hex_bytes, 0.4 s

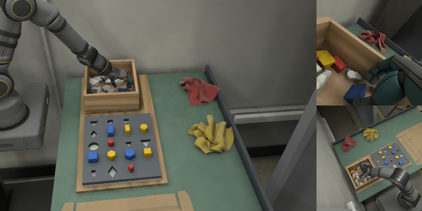R -115 824 1021, 4 98 18, 100 -5 3, 39, tips 13 13 104, 18 65 105, 4 65 106. Base. Camera 897, 3 67 74, 100 -5 0

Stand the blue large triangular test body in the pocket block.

801803805800805817840800800800800800800800800800800800800
